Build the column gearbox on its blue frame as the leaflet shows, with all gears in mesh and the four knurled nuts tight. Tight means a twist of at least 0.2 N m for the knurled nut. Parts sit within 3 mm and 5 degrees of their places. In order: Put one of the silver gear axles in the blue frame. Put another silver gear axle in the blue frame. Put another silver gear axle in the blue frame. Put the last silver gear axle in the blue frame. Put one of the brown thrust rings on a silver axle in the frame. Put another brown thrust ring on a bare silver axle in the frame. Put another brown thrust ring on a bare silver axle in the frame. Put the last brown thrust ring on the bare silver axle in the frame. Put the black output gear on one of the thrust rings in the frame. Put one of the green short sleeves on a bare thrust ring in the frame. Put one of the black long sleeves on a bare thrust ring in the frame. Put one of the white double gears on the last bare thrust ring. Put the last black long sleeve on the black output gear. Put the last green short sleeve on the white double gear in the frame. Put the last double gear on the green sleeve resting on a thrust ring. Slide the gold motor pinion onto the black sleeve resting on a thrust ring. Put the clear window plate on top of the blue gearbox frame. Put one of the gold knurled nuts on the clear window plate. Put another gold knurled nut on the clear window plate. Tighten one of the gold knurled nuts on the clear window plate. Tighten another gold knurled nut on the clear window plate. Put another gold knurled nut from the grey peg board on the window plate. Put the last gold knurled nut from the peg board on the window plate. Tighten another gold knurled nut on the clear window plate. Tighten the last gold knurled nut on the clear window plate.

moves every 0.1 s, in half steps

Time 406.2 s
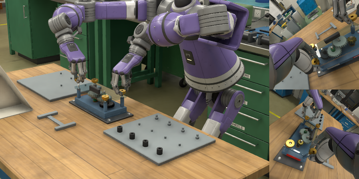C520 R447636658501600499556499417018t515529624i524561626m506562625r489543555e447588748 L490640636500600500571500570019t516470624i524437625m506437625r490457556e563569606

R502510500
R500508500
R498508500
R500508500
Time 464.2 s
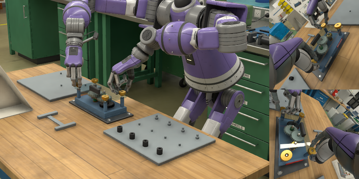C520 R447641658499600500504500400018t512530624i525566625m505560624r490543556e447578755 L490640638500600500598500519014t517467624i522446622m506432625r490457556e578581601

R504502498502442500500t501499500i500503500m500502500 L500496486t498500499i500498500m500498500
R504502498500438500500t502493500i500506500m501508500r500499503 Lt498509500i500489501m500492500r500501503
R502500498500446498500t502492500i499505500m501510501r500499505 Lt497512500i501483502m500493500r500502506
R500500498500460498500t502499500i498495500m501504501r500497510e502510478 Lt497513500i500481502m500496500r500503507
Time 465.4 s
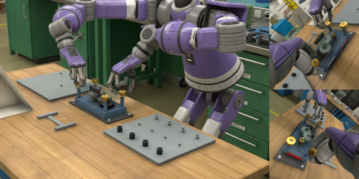C520 R447641658500600500556500417023t515528624i523563625m506568624r490540566e447586747 L490640636500600500597500524037t515479625i524427626m506427625r490460566e577581601

Rt503529489i498485495
R500500500500504500500t503520494i498486496m500495499r500500497
R500500500500510500500i498485495r500500497
R500500500500514502500t503521493i498484495m500495499
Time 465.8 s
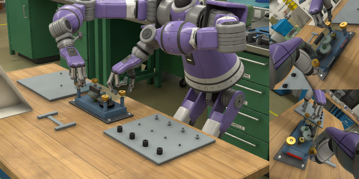C520 R447641658500600500553500415018t514530624i524563626m506562623r490540562e447586748 L490640636500600500597500524037t515479625i524428625m506427625r490460566e577581601

R500500500500518502500m500495498r500500497
R500500500500520500500
R500500500500522500500t505522493r500501497
R500500500500522500500
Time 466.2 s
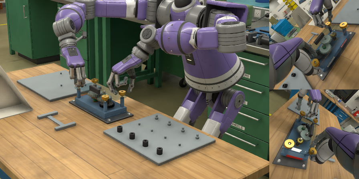C520 R447641658500600500541500409017t512530623i525562625m506562623r490541559e446584751 L490640636500600500597500524037t515479625i524428625m506427625r490460566e577581601

R500500498500520500500
R500500498500520500500t507522492r500501498
R498500498500520500500t508524491i496485494m500494497
R498500498500522500500t509527489i496484493m499492496
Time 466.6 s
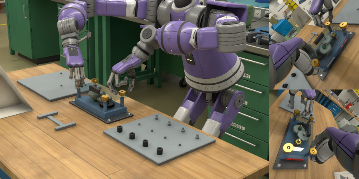C520 R447641658500600500527500404017t512530624i525561625m506563623r490542556e446582753 L490640636500600500597500524037t515479625i524428625m506427625r490460566e577581601

R498500498498522500500t509530487i496482493m499490496r499501499e501484510
R498500498498522500500t510532486i496482493m499489496
R496500498500522502500
R496500498500520502500i495482492m500489495
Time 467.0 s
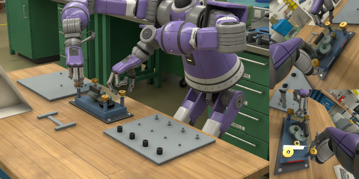C520 R448641658500600500511500401016t511531623i525561625m505563623r489543555e447579754 L490640636500600500597500524037t515479625i524428625m506427625r490460566e577581601

R496500498500522500500
R496500498500522500500t513531486m500488495
R494500499500522500500
R494500499500518502500t516532486
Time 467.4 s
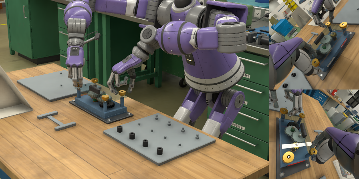C520 R448641658500600500497500400016t509531623i524560625m506563623r489543555e447577755 L491640636500600500597500524037t515479625i524428625m506427625r490460566e578581601

R494500499500514502500e502488500
hold
Rt517532485
R494500499500504500500
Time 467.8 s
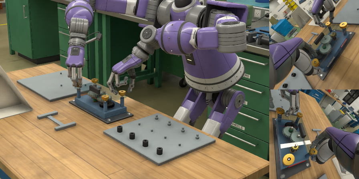C520 R448641658500600500492500400016t509531623i524560625m506563623r489543555e447576755 L491640636500600500597500524037t515479625i524428625m506427625r490460566e577581601

Rt518532485m499488494
hold
R500500500500500500500
Rt519533485
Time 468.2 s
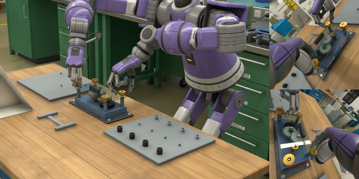C520 R448641658500600500492500400016t510531623i523561625m505563623r489543555e447576755 L490640636500600500597500524037t515479625i524428625m506427625r490460566e577581601

hold
R498500498
Rt514527490i497485494m501490496
R492500501500496502500t493505499i500496499m500496499
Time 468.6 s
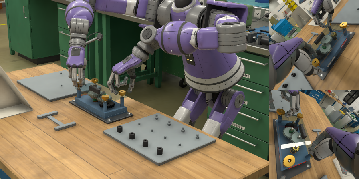C520 R449641657500600500492500400000t529552615i522557624m505560622r489543555e447576754 L491640636500600500597500524037t515479625i524428625m506427625r490460566e578581601

R489498507500488502500t485478508i502504501m500503501
R489498507502478502500t485477507i502506501m499505501
R489502507502468502500t485477507i501506501m500505501
R487504509502452502500t485478506i500505500m500504500
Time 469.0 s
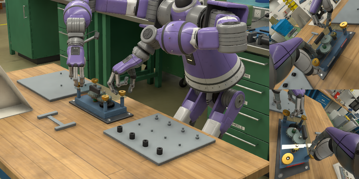C520 R449640657500600500508500400001t527547618i524562625m504564623r489543555e447578754 L491640636500600500597500524037t515479625i524428625m506427625r490460566e578581601

R485508510502438500500t484474506i500507501m500506501r500500501
R485510508500438500500t485468507m501506502r500499505
R487510507500452500500t485478508i500500501m502502502r501497511e500524478
R485510508502466502500t488484508i500495500m502498501e502512482
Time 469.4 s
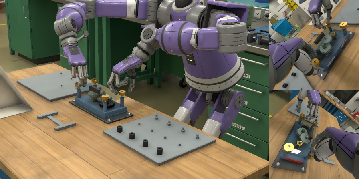C520 R449639657500600499547499412011t523543618i524568626m505570625r489541560e446584750 L491640636500600500597500524037t515479625i524428625m506427625r490460566e577581601

R489514507502476502500t492488506m501496500e500512482
R492518505502486500500t495492504i500494499m500496500e501510494
R494518505502494500500t494492504i500495500m500496500
Ri500496500m500496500
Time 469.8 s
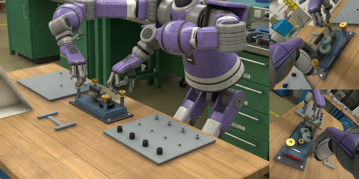C520 R448638658500600500556499417004t521544620i524561625m506565625r490540566e447585747 L491639636500600500597500524037t515479625i524428625m506427625r490460566e577581601

Ri500496500m500496500
Rt495492504i500501500m500496500
Rt495493504m500496501
R496520500500500502500m500496501
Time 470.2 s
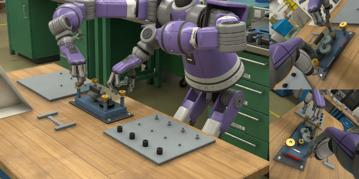C520 R448638658500600500556499417000t520545621i524561626m506560625r490540566e447585747 L491640636500600500597500524037t515479625i524428625m506427625r490460566e577581601

R496520500500504502500t495494503m500495500
R496522502502508502500t494496503m500500499
R494522503502512500500
R494522503502518500500t494497502
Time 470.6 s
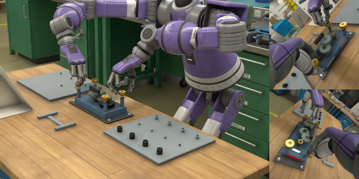C520 R447638658500600500552500414000t521546623i524561626m507561626r490540566e447584748 L491640636500600500597500524037t515479625i524428625m506427625r490460566e577581601

R496524500500520502500t495497500i500497499m500495498
R498524500500520502500t496510495i498490497m499488496r500500498
R498524500500520500500t498523487i497484494m499483492r500500497
R496522500502522500500t499528484i497485493m498480490
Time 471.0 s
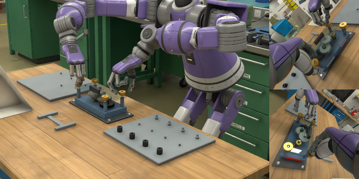C520 R447638658500600499540499408000t520545622i523557624m507560626r490540566e447583751 L491640636500600500597500524037t515479625i524428625m506427625r490460566e577581601

R496522502502522502500t501525485i498486494r500500497e501486510
R495518507502522502500r500500497
R497516506502520500500t502519489m502487493
R499512508502520500500t503510494i497486494m503492496r500500497
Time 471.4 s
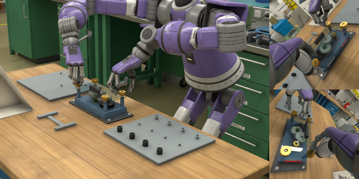C520 R447639657500600499524499403000t515561614i524557624m503551622r490540561e447580753 L490640636500600500597500524037t515479625i524428625m506427625r490460566e578581601

R499512510502522500500t503506497i497487495r500500497
R501512510502522500500t503507496
R503512512504520500500m500491495r500501498
R503512512504520500500t502509494i496486494m499490494
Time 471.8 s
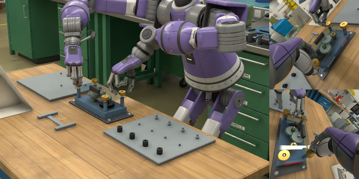C520 R447639656499600498510498401000t517562615i525557624m506552623r490540559e447578754 L490640636500600500597500524037t515479625i524428625m506427625r490460566e577581601

R503512512504522498500i495485494r500501498
R501512512504522498500r500501499
R501510510504518500500r500501499e500488502
R499510510502512500500r500501499e504486500
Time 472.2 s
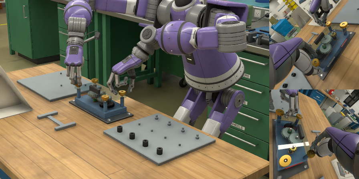C520 R447639657500600499494499400000t514562614i523557624m503552622r490542557e447575754 L490640636500600500597500524037t515479625i524428625m506427625r490460566e577581601

R499510510502508500500r499501499e500496504
Re500498504
Rr500501500
hold
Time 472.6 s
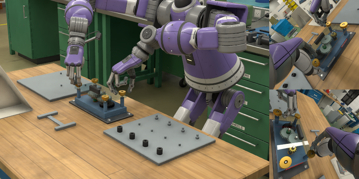C520 R447639657499600498491498400000t514562614i523557624m503552622r489543556e448574754 L490640636500600500597500524037t515479625i524428625m506427625r490460566e578581601

R500500502500500500500
hold
hold
Rm502491495
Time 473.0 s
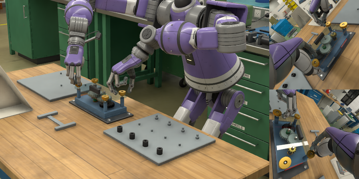C520 R447639656499600498491498400000t514562615i523556624m503551622r490543556e447574754 L490640636500600500597500524037t515479625i524428625m506427625r490460566e577581601

R500500500500500500500i498486494
hold
R502500502
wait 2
R503506508504492500500t503505497i497490496m501493496
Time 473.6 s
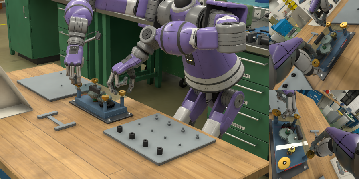C520 R447639656499600498491497400000t516562615i524555624m504550622r490543556e447574754 L490640636500600500597500524037t515479625i524428625m506427625r490460566e577581601

R504512514506484499500t501489504i498500499m501503500r500498504
R504512514506474499500t500469509i500510501m501515502r500497507
R503512512504464500500t500466509i501514501m501519503r500499506
R503512508504448500500t499463510m501521504r500499506
